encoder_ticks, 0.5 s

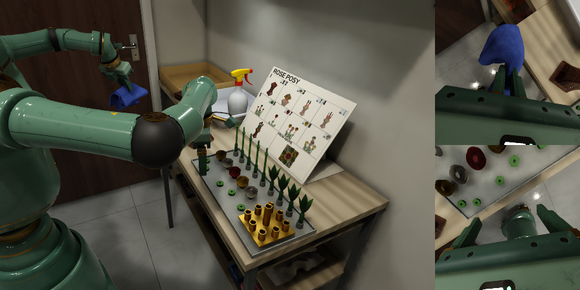R joints 94 56 -91 101 -126 102 -132, 498 -305 916, 1 -1 -100, -57 -82 0, 110. L joints 96 41 -85 120 108 -126 149, 498 194 994, 40 22 -89, 48 -88 0, 11. Torso joints 293. Base. Camera 102 -850 1393, 54 65 -53, 77 -64 1
3114,2689,1008,3198,610,3210,545,110,3140,2517,1082,3417,3275,609,3743,11,293,0,0,2048

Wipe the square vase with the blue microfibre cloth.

3232,2508,1002,3137,593,3273,459,94,3132,2284,979,3399,3092,518,3881,7,292,0,0,2048
